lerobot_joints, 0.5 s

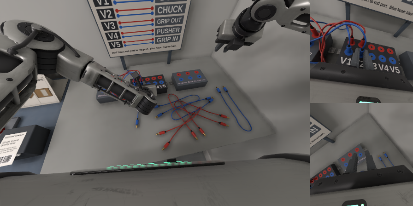R joints 98 64 -91 114 64 -80 -112, 510 -302 228, 55 -15 -82, -26 -97 0, 24. L joints 88 6 -129 107 20 -91 -47, 486 41 63, 88 13 -46, 14 -99 0, 12. Torso joints 423. Base. Head -3 57. Camera 110 -4 462, 54 -3 -84, -6 -100 0
{"right_j1.pos": 98.2, "right_j2.pos": 63.9, "right_j3.pos": -91.5, "right_j4.pos": 114.5, "right_j5.pos": 63.7, "right_j6.pos": -79.8, "right_j7.pos": -112.3, "right_grip.pos": 21, "left_j1.pos": 88.1, "left_j2.pos": 6.4, "left_j3.pos": -128.9, "left_j4.pos": 106.7, "left_j5.pos": 20.3, "left_j6.pos": -91.2, "left_j7.pos": -47.1, "left_grip.pos": 11, "t1.pos": 423.1, "forward.pos": 0.0, "left.pos": 0.0, "turn_left.pos": 0.0, "pan.pos": -3.4, "tilt.pos": 57.3}

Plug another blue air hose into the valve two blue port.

{"right_j1.pos": 98.2, "right_j2.pos": 63.9, "right_j3.pos": -91.5, "right_j4.pos": 114.5, "right_j5.pos": 63.7, "right_j6.pos": -79.8, "right_j7.pos": -112.3, "right_grip.pos": 21, "left_j1.pos": 88.2, "left_j2.pos": 6.4, "left_j3.pos": -128.9, "left_j4.pos": 106.6, "left_j5.pos": 20.5, "left_j6.pos": -91.1, "left_j7.pos": -47.2, "left_grip.pos": 24, "t1.pos": 422.9, "forward.pos": 0.0, "left.pos": 0.0, "turn_left.pos": 0.0, "pan.pos": -3.3, "tilt.pos": 57.2}
